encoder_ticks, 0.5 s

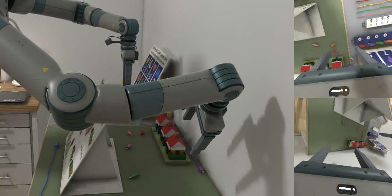R joints 53 38 -32 63 -90 98 -172, 690 -317 1021, -5 65 -76, -5 76 65, 100. L joints 75 50 -86 108 -102 85 -123, 569 280 994, 0 0 -100, 2 100 0, 100. Torso joints 850. Base. Camera 393 -1230 1412, 17 94 -29, 99 -16 5
2646,2483,1679,2762,1027,3160,94,100,2897,2620,1070,3278,890,3019,648,100,850,0,0,2048

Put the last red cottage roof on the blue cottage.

done
